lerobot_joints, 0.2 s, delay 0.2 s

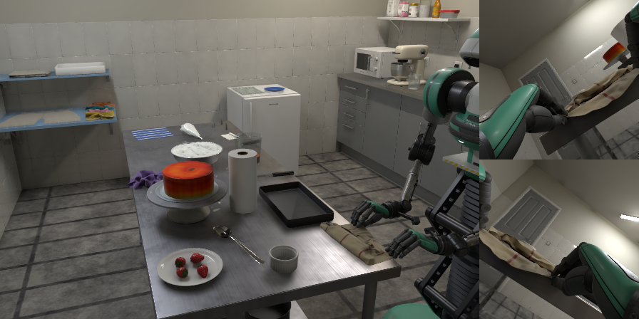R joints -6 22 -40 89 -115 -42 132, 456 -90 850, 86 10 -50, 50 6 86, 0, tips 15 39 125, 21 52 126, 4 48 125, -13 46 122, -28 49 109. L joints -16 3 -15 89 12 27 -13, 460 97 849, 86 -13 -50, -49 8 -87, 0, tips 15 -41 126, 23 -53 126, 3 -49 126, -13 -47 122, -28 -49 109. Torso joints 355. Base. Camera 1298 1045 1594, -30 -89 -34, -94 33 -1
{"right_j1.pos": -5.9, "right_j2.pos": 22.1, "right_j3.pos": -39.8, "right_j4.pos": 89.4, "right_j5.pos": -115.2, "right_j6.pos": -41.9, "right_j7.pos": 131.5, "right_grip.pos": 0, "right_thumb_x.pos": 14.6, "right_thumb_y.pos": 39.4, "right_thumb_z.pos": 124.9, "right_index_x.pos": 21.4, "right_index_y.pos": 51.5, "right_index_z.pos": 126.0, "right_middle_x.pos": 3.7, "right_middle_y.pos": 48.5, "right_middle_z.pos": 125.4, "right_ring_x.pos": -12.8, "right_ring_y.pos": 46.5, "right_ring_z.pos": 122.0, "right_little_x.pos": -28.1, "right_little_y.pos": 48.6, "right_little_z.pos": 109.4, "left_j1.pos": -16.3, "left_j2.pos": 2.6, "left_j3.pos": -14.6, "left_j4.pos": 88.9, "left_j5.pos": 11.6, "left_j6.pos": 27.2, "left_j7.pos": -13.3, "left_grip.pos": 0, "left_thumb_x.pos": 15.1, "left_thumb_y.pos": -41.1, "left_thumb_z.pos": 125.9, "left_index_x.pos": 22.5, "left_index_y.pos": -52.9, "left_index_z.pos": 126.4, "left_middle_x.pos": 3.0, "left_middle_y.pos": -48.7, "left_middle_z.pos": 126.0, "left_ring_x.pos": -12.6, "left_ring_y.pos": -47.1, "left_ring_z.pos": 122.1, "left_little_x.pos": -28.0, "left_little_y.pos": -49.3, "left_little_z.pos": 109.3, "t1.pos": 354.5, "forward.pos": 0.0, "left.pos": 0.0, "turn_left.pos": 0.0}

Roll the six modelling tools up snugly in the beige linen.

{"right_j1.pos": -7.5, "right_j2.pos": 21.9, "right_j3.pos": -37.3, "right_j4.pos": 93.0, "right_j5.pos": -111.4, "right_j6.pos": -37.3, "right_j7.pos": 126.7, "right_grip.pos": 0, "right_thumb_x.pos": 15.7, "right_thumb_y.pos": 47.2, "right_thumb_z.pos": 122.5, "right_index_x.pos": 20.9, "right_index_y.pos": 45.4, "right_index_z.pos": 123.8, "right_middle_x.pos": 3.9, "right_middle_y.pos": 46.7, "right_middle_z.pos": 124.0, "right_ring_x.pos": -12.7, "right_ring_y.pos": 46.4, "right_ring_z.pos": 122.0, "right_little_x.pos": -28.0, "right_little_y.pos": 48.5, "right_little_z.pos": 109.4, "left_j1.pos": -17.2, "left_j2.pos": 2.6, "left_j3.pos": -14.0, "left_j4.pos": 92.7, "left_j5.pos": 11.9, "left_j6.pos": 21.4, "left_j7.pos": -13.7, "left_grip.pos": 0, "left_thumb_x.pos": 15.7, "left_thumb_y.pos": -58.3, "left_thumb_z.pos": 120.3, "left_index_x.pos": 20.5, "left_index_y.pos": -41.3, "left_index_z.pos": 121.8, "left_middle_x.pos": 3.8, "left_middle_y.pos": -43.8, "left_middle_z.pos": 123.7, "left_ring_x.pos": -12.6, "left_ring_y.pos": -47.0, "left_ring_z.pos": 122.1, "left_little_x.pos": -27.1, "left_little_y.pos": -49.7, "left_little_z.pos": 109.3, "t1.pos": 354.5, "forward.pos": 0.2, "left.pos": 0.0, "turn_left.pos": 0.0}
